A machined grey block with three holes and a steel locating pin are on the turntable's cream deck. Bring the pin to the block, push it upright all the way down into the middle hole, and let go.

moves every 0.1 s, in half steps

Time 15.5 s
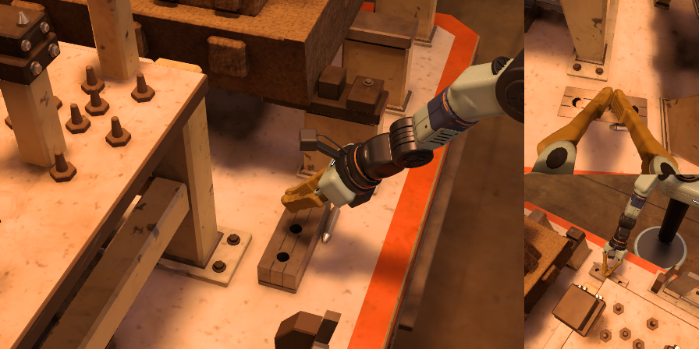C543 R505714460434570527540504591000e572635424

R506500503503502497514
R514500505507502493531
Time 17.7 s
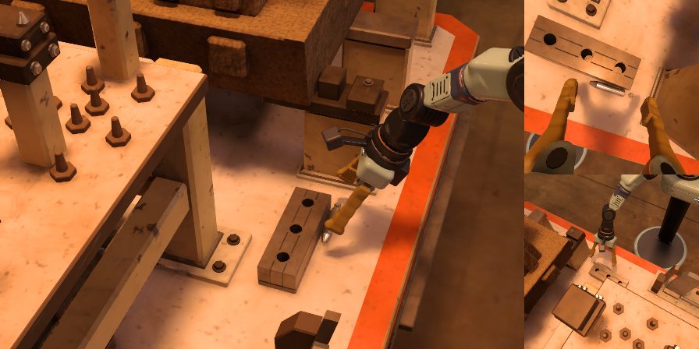C543 R525724469454588510523500597100e578640433

hold
R499502499500502500493
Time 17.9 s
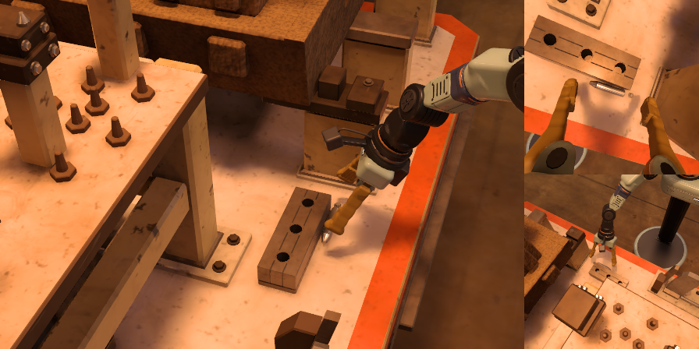C543 R524724469454588511523500597100e578640433

R497518497498506496500
R493536496498512493500
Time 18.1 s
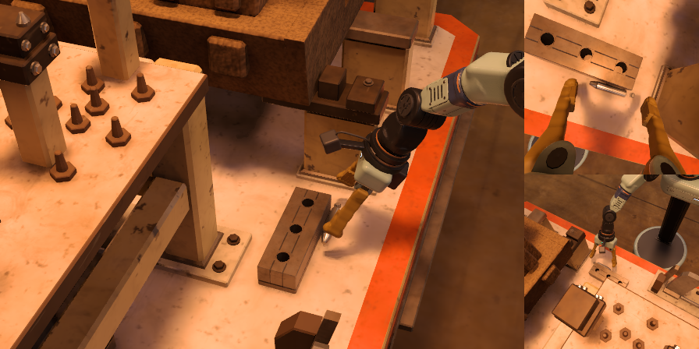C543 R524726468456589511525500597096e578641432

R490544496500514492500
R490542496498512493500
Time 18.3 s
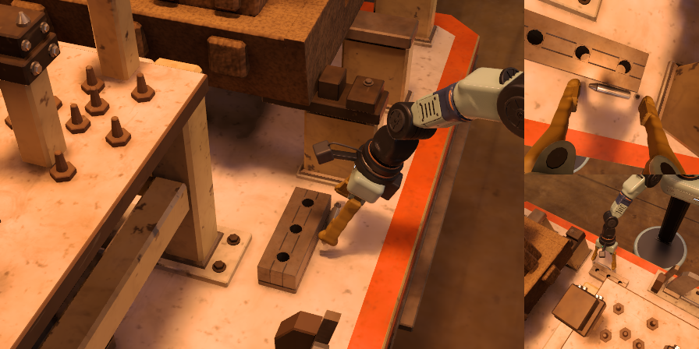C543 R523731468460591513530500595093e576647431

R491534498498506496500
R494524500500504497500
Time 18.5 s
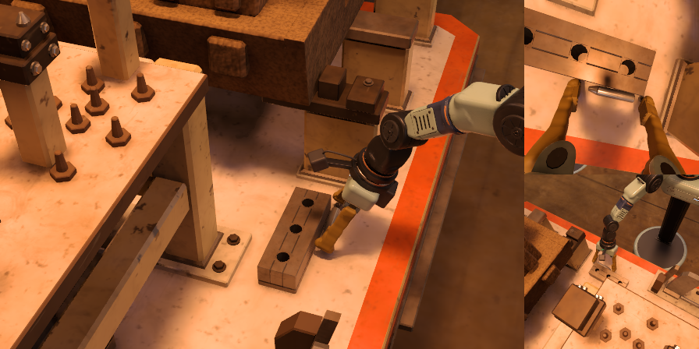C543 R522734467461591513532500595093e576652430

R496516502
R497510503
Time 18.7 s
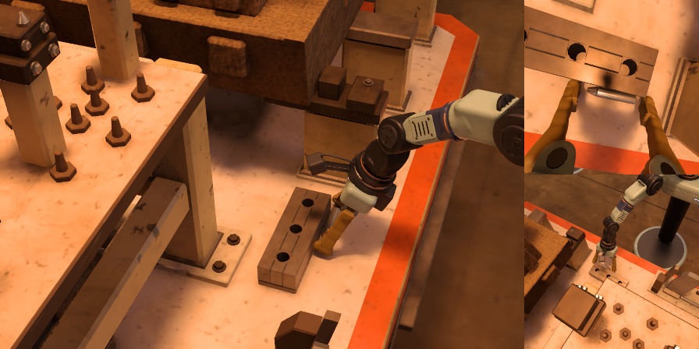C543 R522735468462591513533500594093e576655430

hold
hold
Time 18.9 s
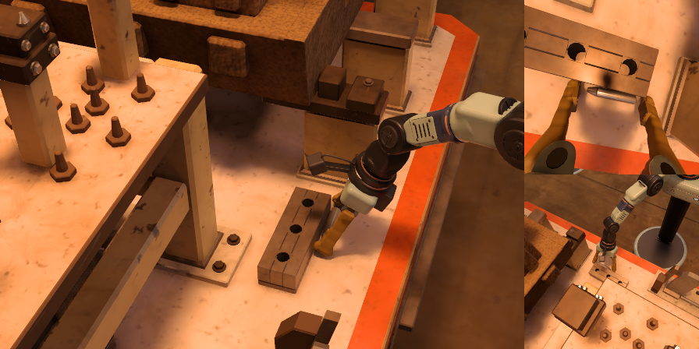C543 R522736468462591514533500594093e576657429

hold
R497504500500500500469
hold
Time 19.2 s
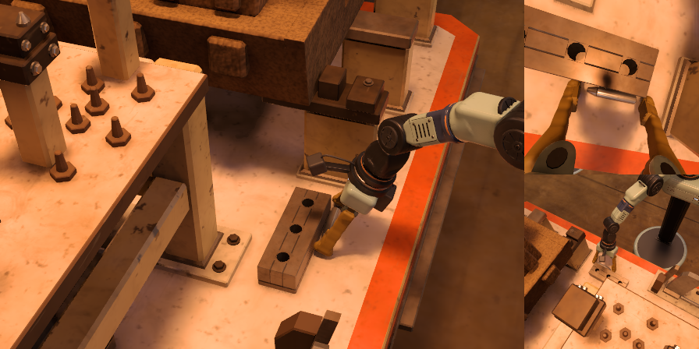C543 R522736468462591514533500594093e576656429

hold
hold
